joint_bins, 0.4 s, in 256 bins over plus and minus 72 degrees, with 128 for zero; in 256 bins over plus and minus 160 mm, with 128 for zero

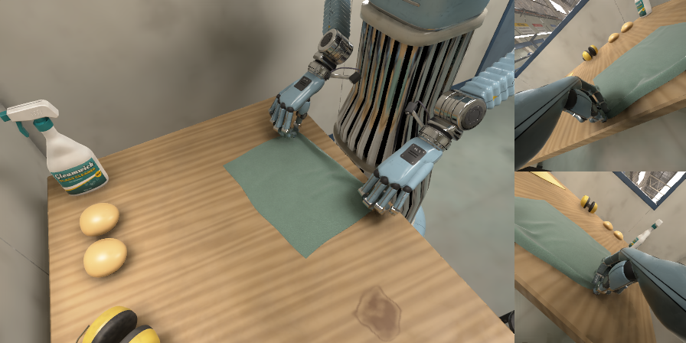R joints -7 30 -55 108 -35 -49 67, 308 -54 17, 0 3 -100, 98 18 1, 0, tips 16 77 127, 24 91 127, 7 93 127, -11 90 122, -28 93 107. L joints -41 11 -8 112 -9 -22 23, 251 246 16, 3 -2 -100, -98 -18 -2, 0, tips 15 -79 126, 25 -92 127, 6 -93 127, -11 -91 122, -28 -93 106. Torso joints 503. Camera 642 567 644, -22 -63 -75, -91 42 -9

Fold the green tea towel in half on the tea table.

128 128 128 128 128 128 128 0 128 130 127 127 126 128 127 125 128 128 128 128 128 128 128 128 128 128 128 128 128 128 0 129 124 125 128 131 126 128 130 127 128 128 128 128 128 128 128
